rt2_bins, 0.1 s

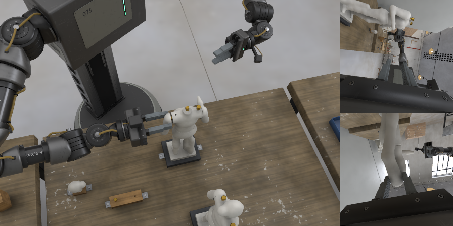R 517 -98 333, 51 86 -1, -86 51 -7, 33. L 460 213 320, -19 -98 1, -5 2 100, 30. Base. Camera 793 -386 1149, -31 34 -89, 71 70 2

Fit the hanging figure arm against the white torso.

0 129 129 128 128 128 128 203 128 128 128 128 128 128 186 128 128 128
